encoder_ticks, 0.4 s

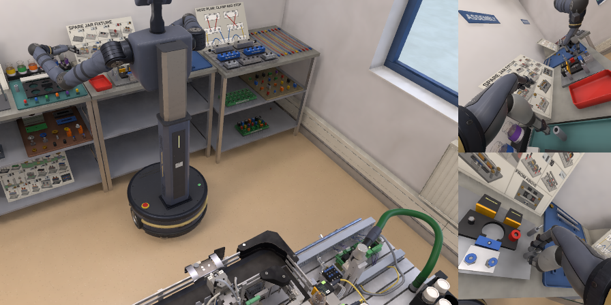R joints 85 25 -112 119 -139 90 -61, 455 -78 56, -1 -4 -100, 96 -28 0, 7, tips 15 35 124, 24 57 125, 6 57 125, -10 43 56, -22 42 51. L joints 38 39 -6 63 102 -91 -76, 581 328 143, 15 -48 -86, -25 83 -50, 96, tips 15 12 123, 21 -106 124, 4 -106 125, -13 -107 122, -28 -104 102. Torso joints 731. Base. Camera -1597 701 1247, 61 -45 -65, -53 -84 8
3014,2330,768,3405,466,3076,1353,7,15,35,124,24,57,125,6,57,125,-10,43,56,-22,42,51,2486,2497,1980,2765,3208,1009,1182,96,15,12,123,21,-106,124,4,-106,125,-13,-107,122,-28,-104,102,731,0,0,2048

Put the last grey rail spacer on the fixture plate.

3010,2328,765,3398,461,3071,1353,0,16,45,121,22,51,124,6,55,124,-10,43,56,-21,42,51,2488,2496,1979,2760,3207,1008,1180,96,15,12,123,21,-106,124,4,-106,125,-13,-107,122,-28,-104,102,731,0,0,2048
